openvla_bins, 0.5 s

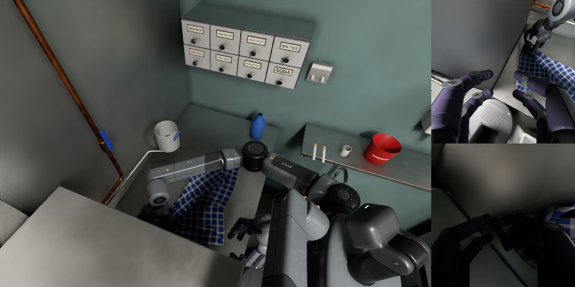R -291 372 1025, -27 69 67, 83 -18 52, 42, tips 22 -31 176, 22 30 176, -22 30 176, -22 -31 176. L 72 335 716, -62 53 58, -7 -77 63, 40, tips 22 30 176, 22 -29 176, -22 -30 176, -22 30 176. Camera 1078, 1 -64 -77

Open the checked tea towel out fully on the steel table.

162 98 102 140 111 110 71 128 128 128 128 128 128 128 128 128 128 128 128 128 128 128 128 128 128 67 128 128 128 128 128 128 128 128 128 128 128 128
